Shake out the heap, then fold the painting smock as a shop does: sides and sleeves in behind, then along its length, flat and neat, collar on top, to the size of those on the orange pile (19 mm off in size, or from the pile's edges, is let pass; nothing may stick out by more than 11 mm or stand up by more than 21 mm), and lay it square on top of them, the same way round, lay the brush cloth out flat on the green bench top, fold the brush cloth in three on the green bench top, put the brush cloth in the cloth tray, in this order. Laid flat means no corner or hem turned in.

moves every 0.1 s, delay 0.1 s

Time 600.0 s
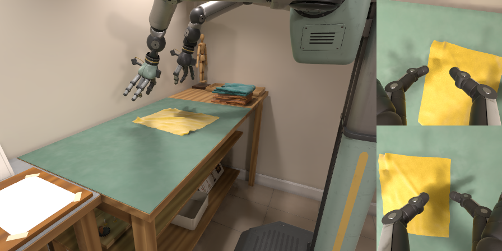C521 R488554549470595511548505588034t500473645i523603629m500525646r477602629e574453562 L449562508467592520547498588034t500527645i523398629m500475646r477397629e492467426

L488536515500498508500
L489533514500498507500
L491526510501498505500
L494518507
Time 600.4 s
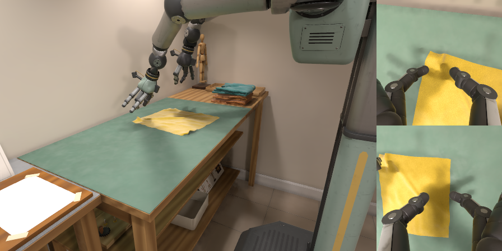C521 R488554549471595510548505588034t500473645i523603629m500525646r477602629e574453562 L443577515458589518544503590034t500527645i523398629m500475646r477397629e497479437

L495514505
L496514504
L496514504
L496513504
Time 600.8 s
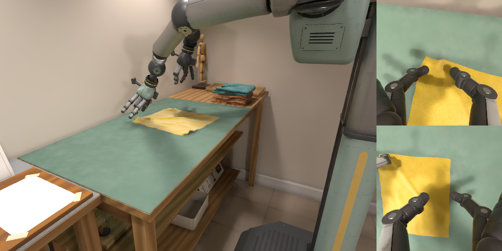C521 R488554549471595510548505588034t500473645i523603629m500525646r477602629e574453562 L441584518457588519544502590034t500527645i523398629m500475646r477397629e501486443

L498511501
L500510499
L501510497
L501509497
